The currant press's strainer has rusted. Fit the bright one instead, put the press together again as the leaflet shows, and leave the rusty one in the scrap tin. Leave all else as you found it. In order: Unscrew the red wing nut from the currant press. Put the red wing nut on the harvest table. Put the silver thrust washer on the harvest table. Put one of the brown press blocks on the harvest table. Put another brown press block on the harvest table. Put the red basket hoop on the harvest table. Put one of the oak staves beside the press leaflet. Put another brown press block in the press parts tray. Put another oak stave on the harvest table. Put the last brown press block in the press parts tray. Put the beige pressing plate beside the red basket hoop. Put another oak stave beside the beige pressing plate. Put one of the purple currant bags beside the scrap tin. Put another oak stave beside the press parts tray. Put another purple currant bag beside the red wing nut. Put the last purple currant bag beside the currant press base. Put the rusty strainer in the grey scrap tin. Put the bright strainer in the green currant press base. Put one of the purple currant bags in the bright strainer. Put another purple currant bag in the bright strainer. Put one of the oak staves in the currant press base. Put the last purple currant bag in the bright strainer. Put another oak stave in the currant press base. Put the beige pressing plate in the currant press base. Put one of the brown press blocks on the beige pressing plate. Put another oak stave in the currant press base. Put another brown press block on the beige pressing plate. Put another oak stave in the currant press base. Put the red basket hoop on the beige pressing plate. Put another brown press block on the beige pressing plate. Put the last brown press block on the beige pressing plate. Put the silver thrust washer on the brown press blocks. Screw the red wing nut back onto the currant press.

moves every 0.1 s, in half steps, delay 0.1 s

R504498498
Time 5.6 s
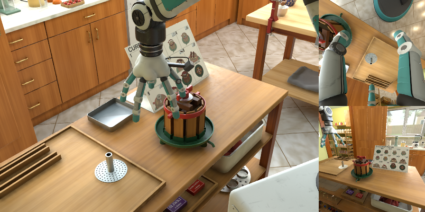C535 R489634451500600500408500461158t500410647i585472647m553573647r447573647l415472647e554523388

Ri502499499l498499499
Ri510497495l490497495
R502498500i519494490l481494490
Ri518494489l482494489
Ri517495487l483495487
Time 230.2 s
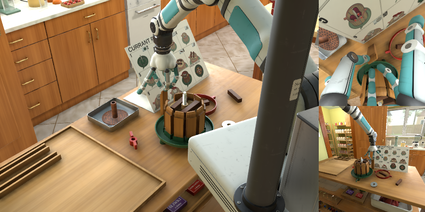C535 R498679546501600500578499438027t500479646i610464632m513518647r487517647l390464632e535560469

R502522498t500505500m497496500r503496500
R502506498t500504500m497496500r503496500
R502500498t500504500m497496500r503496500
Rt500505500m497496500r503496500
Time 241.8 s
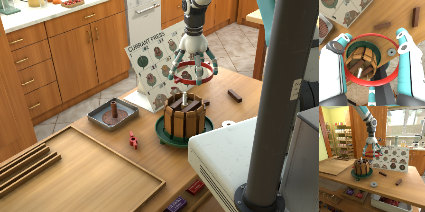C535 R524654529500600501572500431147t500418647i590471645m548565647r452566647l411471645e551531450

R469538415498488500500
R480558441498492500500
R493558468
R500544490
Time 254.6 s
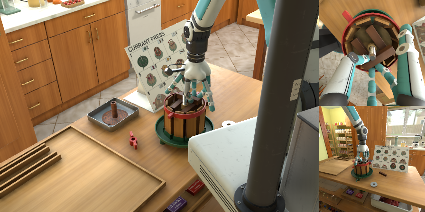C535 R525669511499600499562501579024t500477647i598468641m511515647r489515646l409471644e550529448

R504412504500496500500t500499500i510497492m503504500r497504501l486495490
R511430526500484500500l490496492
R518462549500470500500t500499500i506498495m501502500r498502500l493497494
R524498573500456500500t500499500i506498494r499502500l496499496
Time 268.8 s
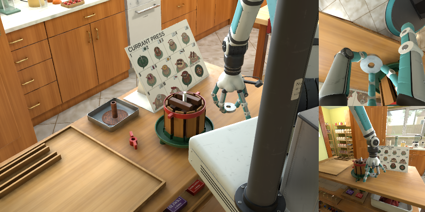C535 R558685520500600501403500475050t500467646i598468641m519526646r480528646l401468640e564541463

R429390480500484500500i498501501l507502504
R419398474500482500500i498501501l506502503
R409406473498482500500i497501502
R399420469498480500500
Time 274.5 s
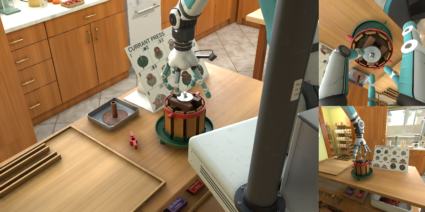C535 R510656509500600500413500450064t500460646i608465634m523532647r476533647l393465634e545527441

R386524515498514500500t500504501m497496500r503495500
R386540507500516500500t500504501r503496500
R398562493500516502500t500501500m499499500r501499500
R413580479500514502500t500505498i499501501m497495498r503496498l501500501
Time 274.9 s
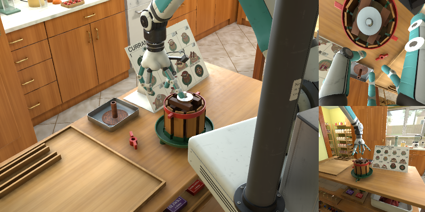C535 R488661511501600500409501459054t500465647i612463629m520528647r480528647l388464629e534535446

R433594466502510502500t500502500i501500500m499499500r501499500l499500500
R449600458502508502500
R463600457500508502500
R475592463500506502500
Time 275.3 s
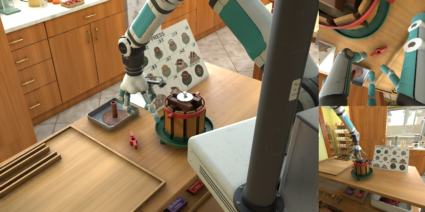C535 R471681505501600500406501467049t500468647i613463629m519526646r481526647l387463629e521547451

R487570476
R496546488
R500522494
hold
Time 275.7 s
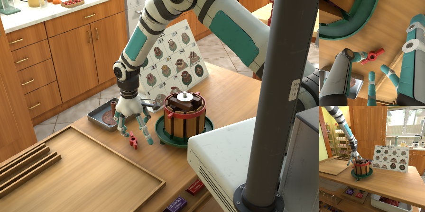C535 R467698499501600500405500470049t500468647i612464630m519526647r481527647l388464631e514557453

R504498498l498499498
hold
hold
hold
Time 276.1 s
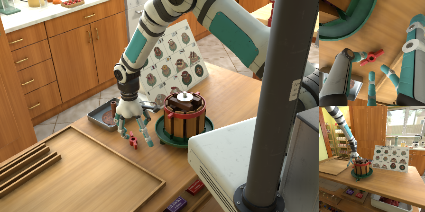C535 R467698499500600500405500469049t500468647i612464630m519526647r481527647l387463629e514557453

hold
hold
R502496498l501500500
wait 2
R504498500
R504510500500502500500l499500500
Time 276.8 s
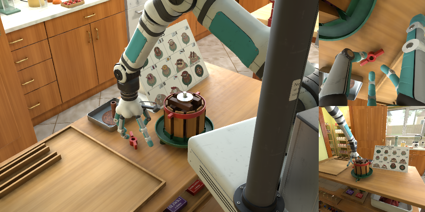C535 R467698499500600500405500469049t500467647i612464630m519526647r481527647l388463629e514557453

R502530498500504500500l500500501
R502542498500504500500t500504500m498497500r502497500l500500501
R502542500t500506500m497496500r503495500
R502530500t500506500m497496500r503495500
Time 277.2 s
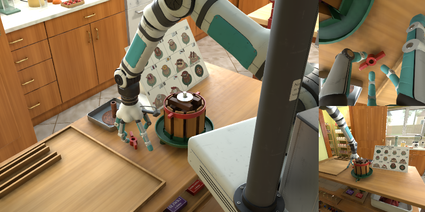C535 R467704499501600500404500471048t500468647i612464630m519526647r481526647l387463629e512562454

R502514498t500506500m497495500r503495500
R502502498t500506500m497495500r503495500
R502500500t500506500m497495500r504495500
R502502500t500506500m497495500r504495500
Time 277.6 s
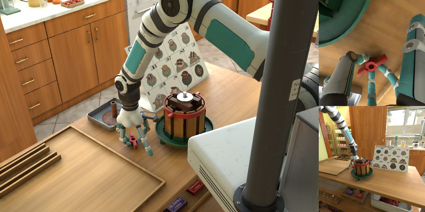C535 R467709499500600500404500472032t500478647i612464630m514520647r485519647l389464631e511565455

Rt500506500m497495500r504495500
Rt500501499m496495500r500499499
Rt500506497i501500499m497497498r503495497
Rt500512493i498500502m494493494r507490494l501500501
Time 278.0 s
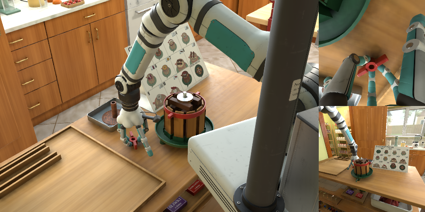C535 R467709499500600500404500472027t500479648i612464630m512517648r487518648l389464631e511565455

Rt500517491i495501504m493490492r509487492l505502504
Rt500513493i493502506m494492495r508490494l507502506
R502486500i494502505l506502505
R502466498i494502505r506489494l506502505
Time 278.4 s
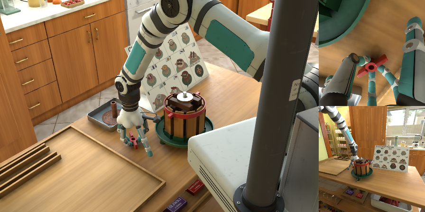C535 R467709499500600500404500472024t500481647i607465634m512516646r488518647l393465635e511565455

R510438500t500513493i495502504m494492495r506488494
R522408501l504501503
R538390505500502500500t500515492m493490494r507487493
R550384506t500516491m492489493r508486492
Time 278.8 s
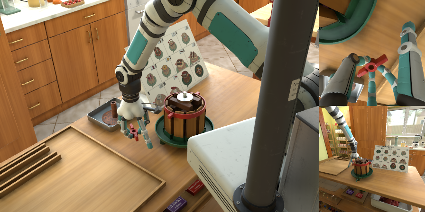C535 R469697499500600500404500472024t500481647i601467639m512516646r488518647l399467639e515556453

R560384510500502500500t500517491i499500501r509485491
R568386512500504500500
R578390514
R587394515498504498500
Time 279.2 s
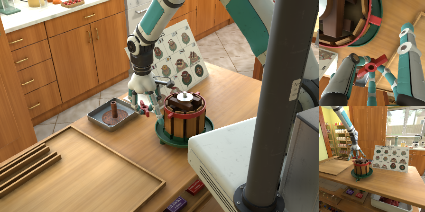C535 R482672502500600500403500474024t500481647i600468640m512516646r488518647l400467640e529537446

R597408517498506498500
R607426519500506500500
R605454519500504500500
R591488515500504498500
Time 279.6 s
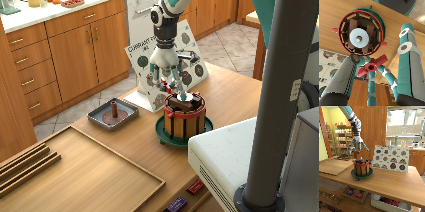C535 R505651506499600500402499478024t500482647i599467640m511516646r488518647l400467640e547524437

R562516510
R532532505
R512528500
R504512498
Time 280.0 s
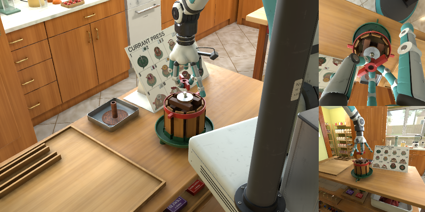C535 R516654508500600500402500479024t500482647i599467640m511516646r488518647l400467640e549524439

Rr508484491
hold
hold
R502500498
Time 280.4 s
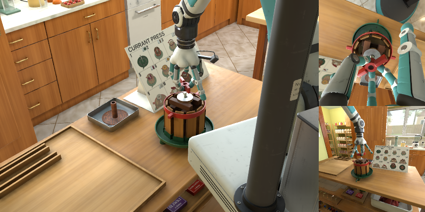C535 R516656508500600500402500479024t500481647i599467640m511516646r488517647l400467640e549525440

R502504498
R504506500
R504508500
R502508498
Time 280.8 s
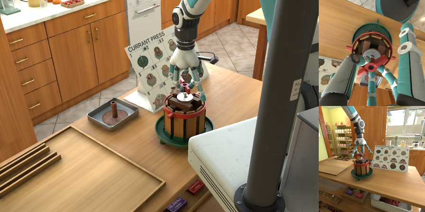C535 R516657508500600500402500479024t500481647i599467640m511516646r488517647l400467640e548525441

R502508498
R502508498
R502508500
R502506500
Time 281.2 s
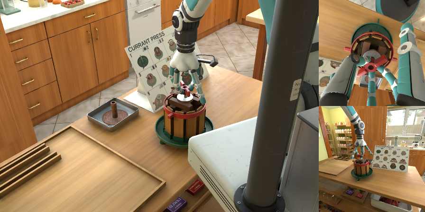C535 R516660508500600500402500479024t500481647i599467640m511516646r488517647l400467640e548526442

R504502500500500500500
R504498500
Rr507483491
hold
hold
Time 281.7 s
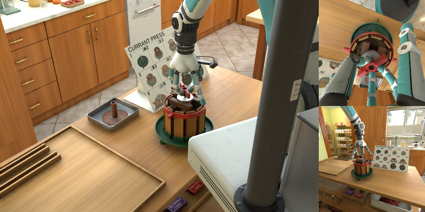C535 R516661508501600500402500479024t500481647i599467640m512516646r488518647l400467640e547526443

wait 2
R504498502t500512493m494492495r506487493
R504496502t500504498m498497499r502495498
Rt500499500m500501500r499500500
R504494502r499500500
R504492500t500499500m500500499r499500500
R504490494m500500499r499500499
R495494482t500497499m501501499r498502499
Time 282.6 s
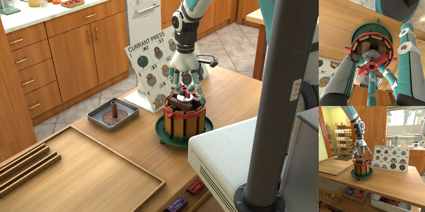C535 R516660508500600500402500479029t500479647i599467640m513518647r487520648l400467640e548526442

R485496472t500493500i504499497m504505500r496504499l496499497
R477498469500500502500t500490500i507498495m506508501r495507500l492497493
R471498467t500488499i507498494m507509500r494508500
R461498469t500487499i507498494m507509500r494508500l494498495
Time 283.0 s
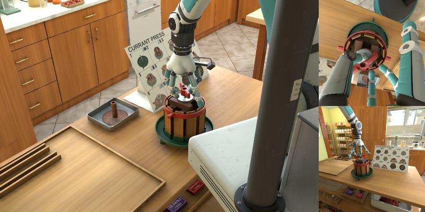C535 R512659502500600500402500480044t500469647i604466637m517523647r483525647l398466638e547525439

R451498473t500488498i507498494m507510500r494508500l495499496
R446500490500500500500t500488498i506498495m507510500r493509500l495499496
R448498512t500488498m507510500r493509500l490497491
R459498533t500492499l491497492
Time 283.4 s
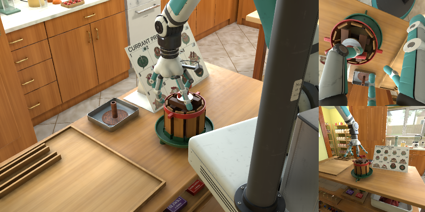C535 R499659499500600500402500480079t500448645i612464630m526536647r474536647l394465635e541526439

R475498549
R500498556t500499500m501501500
R520498553t500502500i500500499
R539500539500500500500t500502501
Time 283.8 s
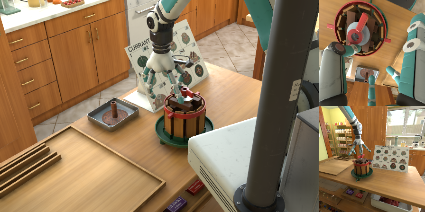C535 R497659509500600500402500480086t500445645i612463630m529540647r471539647l388463630e539530443

R555500522500502500500t500503501i501500499
R560500498i502499498
R555498478502502502500t500501501
R539498461i504499496
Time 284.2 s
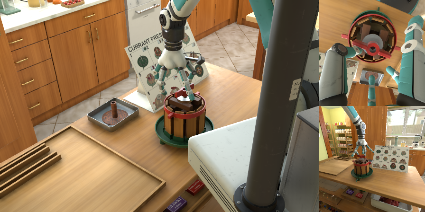C535 R509660512500600500402500481082t500450646i610464632m529540647r471539647l387463629e544529444

R522500447500502500500t500500501
R500500444
R480498449500504498500
R461498463
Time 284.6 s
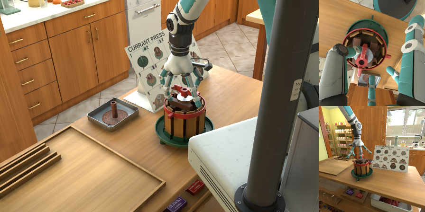C535 R510660502500600500402500482083t500449647i611464631m529540647r471539647l387463629e546525440

R449500484498502500500
R448500508498502502500t500502500
R453500527500502502500t500503500
R469498545500502500500t500504500
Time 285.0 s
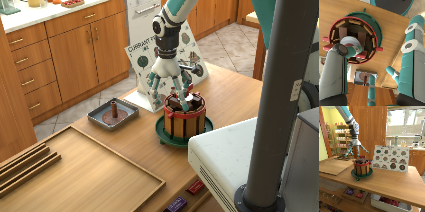C535 R499660501500600500401500484084t500448647i611464631m529540647r471539647l387463629e541526439

R490498554500502500500
R514498556500502502500t500503499
R535500547500502502500
R551500528
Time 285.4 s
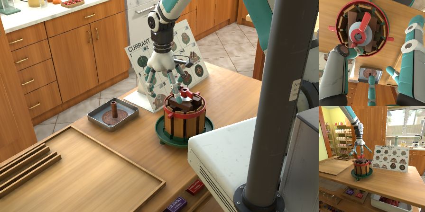C535 R499660513500600499401500487080t500454646i611464631m529540647r471539647l387463629e540532446

R556498508502502500500t500498500
R554498484t500496501
R547500465500502500500
R531500451500502500500t500495501
